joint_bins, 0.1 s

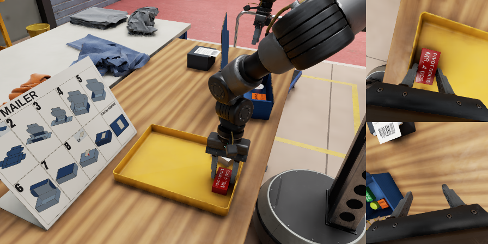R joints 84 44 -112 113 -54 -12 -27, 463 -245 130, 8 21 -97, 2 -98 -21, 74. L joints 73 64 -120 95 -53 -22 34, 373 549 26, -1 22 -98, 100 7 0, 45. Torso joints 875. Base. Camera 257 1105 635, 32 -73 -60, -92 -40 0

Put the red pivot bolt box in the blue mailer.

128 128 128 128 128 128 128 173 128 128 128 128 128 128 128 21 128 128 128 128
